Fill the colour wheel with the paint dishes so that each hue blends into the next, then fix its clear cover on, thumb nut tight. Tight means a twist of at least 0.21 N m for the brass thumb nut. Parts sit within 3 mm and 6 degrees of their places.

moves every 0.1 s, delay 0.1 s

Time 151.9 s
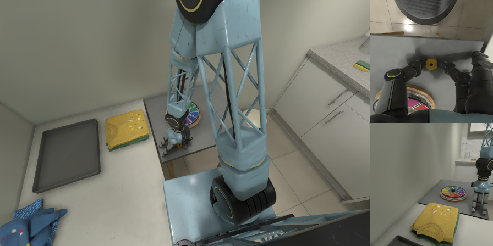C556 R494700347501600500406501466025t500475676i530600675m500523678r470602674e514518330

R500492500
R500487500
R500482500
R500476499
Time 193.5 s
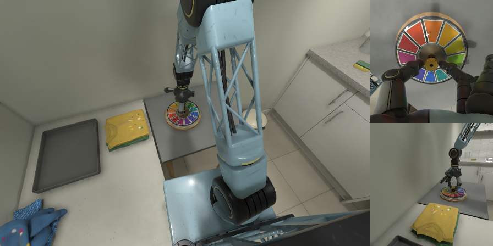C556 R498687402499600500519500598033t500471676i530624657m500527678r470622660e515523337

Rt500505500m500494500r500503497
Rt500505500m500499500
Rt500502499i500499501m500495498r500503497
Rt500505498i500494505m500490496r500499500
Rt500505498i500493506r500495504
Rt500506498i500492506m500489497r500493505
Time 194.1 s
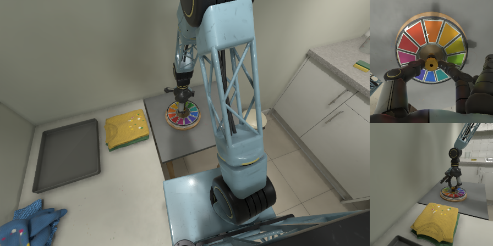C556 R498687402499600500519500598027t500474676i530621660m500524678r470618663e515523337

Ri500492506m500490497r500494504
Ri500492506r500497502
Ri500492505r500501500
Ri500492505r500502499
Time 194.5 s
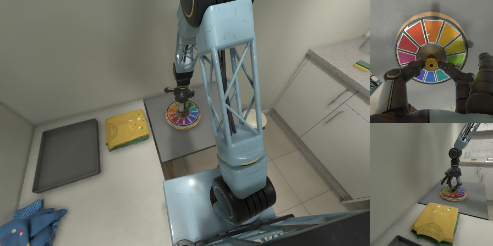C556 R498687402499600500519500598026t500474676i530612667m500524678r470606672e515523337

Ri500492505
Ri500492505
Ri500492504
hold
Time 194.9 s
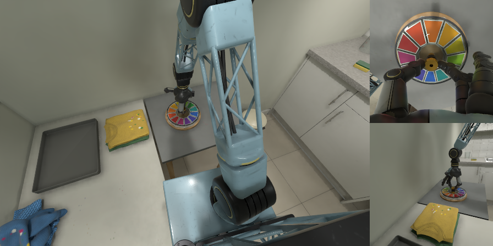C556 R498687402499600500519500598026t500474676i530602673m500524678r470608670e515523337

Ri500496502
Ri500496502
hold
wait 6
R500500500500507500500
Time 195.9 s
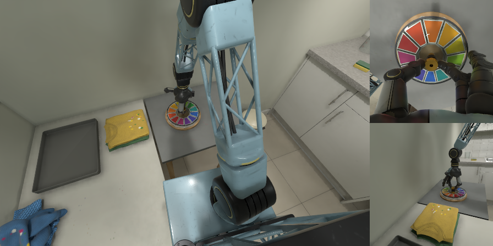C556 R498687402499600500519500598026t500474676i530595677m500524678r470608670e515523337

R500500500500519500500
R501500500500527500500
R500500500500529500500
R500500500500529500500
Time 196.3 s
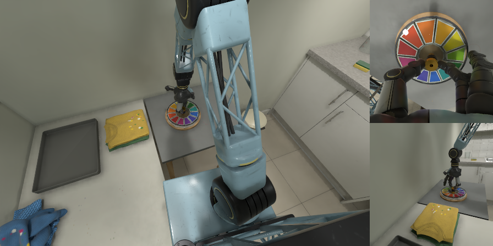C556 R498687402499600500547500588026t500474676i530595677m500524678r470608670e510523336

R500500499500530500500
R500500499500530500500
R500500500500529500500
R500500500500530500500
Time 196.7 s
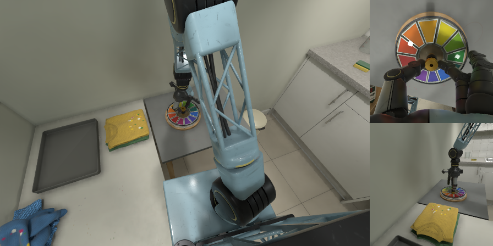C556 R498687402499600501581500558026t500474676i530595677m500524678r470608670e505524334

R501500500500530500500
R501500500500530500500
R500500500500531500500
R500500499500531500500
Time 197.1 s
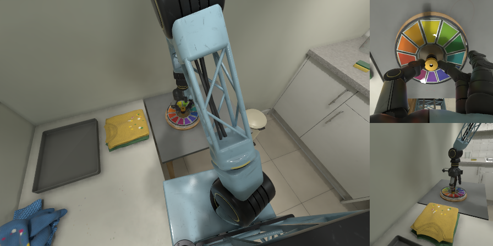C556 R498687402499600501599501515026t500474676i530595677m500523678r470608670e498525332

R500500499500531500500
R500500500499531500500
R500500500499531500500
R500500499500532500500
